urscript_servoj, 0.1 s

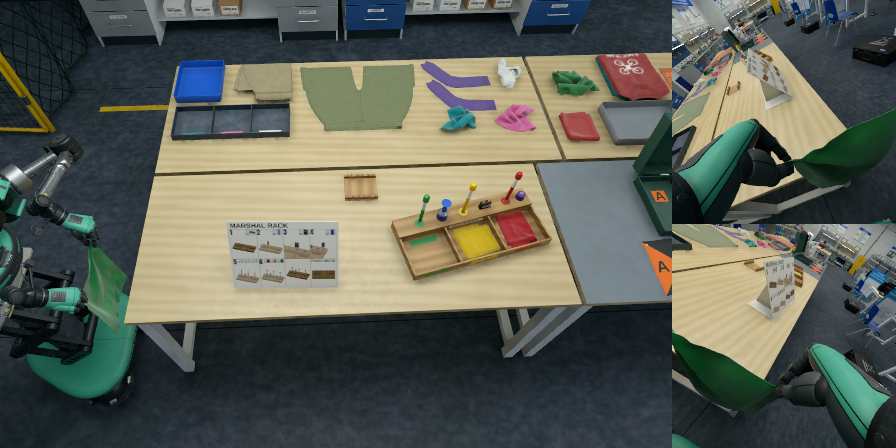R joints 92 74 -68 142 74 -77 70, 389 -146 269, -1 21 -98, 100 6 0, 0, tips 13 41 126, 16 52 126, 6 45 63, -10 43 56, -22 42 51. L joints 94 52 -70 141 66 -93 93, 376 66 269, 1 -21 -98, -100 -6 0, 0, tips 15 -40 125, 16 -53 126, 7 -45 63, -10 -43 56, -22 -42 51. Torso joints 259. Base. Camera 1206 -808 1725, 3 53 -84, 100 -5 0
servoj([1.6095, 1.2971, -1.1866, 2.4797, 1.2987, -1.3387, 1.2192]) # right
rq_move(255) # right
set_thumb([0.013, 0.041, 0.126]) # right
set_index([0.016, 0.052, 0.126]) # right
set_middle([0.006, 0.045, 0.063]) # right
set_ring([-0.010, 0.043, 0.056]) # right
set_little([-0.022, 0.042, 0.051]) # right
servoj([1.6381, 0.9079, -1.2252, 2.4677, 1.1437, -1.6173, 1.6239]) # left
rq_move(255) # left
set_thumb([0.015, -0.040, 0.125]) # left
set_index([0.016, -0.053, 0.126]) # left
set_middle([0.007, -0.045, 0.063]) # left
set_ring([-0.010, -0.043, 0.056]) # left
set_little([-0.022, -0.042, 0.051]) # left
set_torso([0.259])
set_base([0.000, 0.000, 0.0000])

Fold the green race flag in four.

servoj([1.5965, 1.2530, -1.1980, 2.4184, 1.2651, -1.3406, 1.2131]) # right
set_thumb([0.016, 0.056, 0.121]) # right
set_index([0.019, 0.039, 0.121]) # right
set_middle([0.006, 0.044, 0.063]) # right
set_little([-0.021, 0.042, 0.051]) # right
servoj([1.6221, 0.8979, -1.2358, 2.3956, 1.1174, -1.5791, 1.5597]) # left
set_thumb([0.016, -0.052, 0.121]) # left
set_index([0.018, -0.040, 0.121]) # left
set_little([-0.021, -0.042, 0.051]) # left
